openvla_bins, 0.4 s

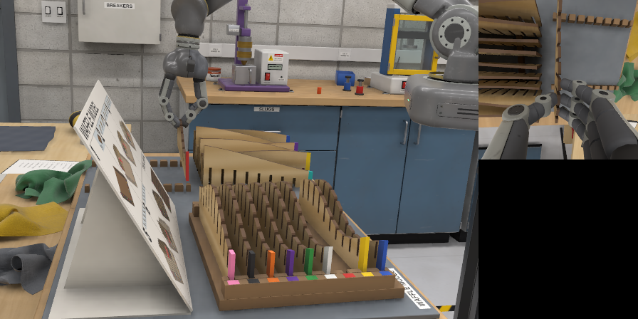R -149 -105 1429, -12 98 18, -98 -8 -19, 0, tips 0 -12 175, 30 11 178, 0 11 177, -30 11 177. Base. Camera 428, 5 -96 -27

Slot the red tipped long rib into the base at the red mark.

134 119 117 128 128 128 0 128 128 128 128 128 128 128 128 128 128 128 128 128 128 128
